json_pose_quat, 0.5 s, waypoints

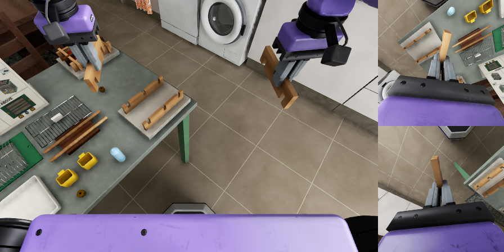R 421 -219 329, 0 0 -100, -13 99 0, 11. L 470 241 329, -1 0 -100, -13 99 0, 11. Base. Head 0 60. Camera 118 0 633, 50 0 -87, 0 -100 0
{"right": {"position": [0.421, -0.219, 0.329], "rotation": [0.001, 0.066, -0.998, 0.000], "gripper": 0.011}, "left": {"position": [0.470, 0.241, 0.329], "rotation": [0.003, 0.066, -0.998, -0.001], "gripper": 0.011}, "base": [0.000, 0.000, 0.000], "head": [-0.001, 1.050]}

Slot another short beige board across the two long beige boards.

{"right": {"position": [0.420, -0.219, 0.329], "rotation": [0.000, 0.066, -0.998, 0.000], "gripper": 0.000}, "left": {"position": [0.469, 0.240, 0.329], "rotation": [0.002, 0.066, -0.998, -0.001], "gripper": 0.000}, "base": [0.035, 0.001, 0.048]}
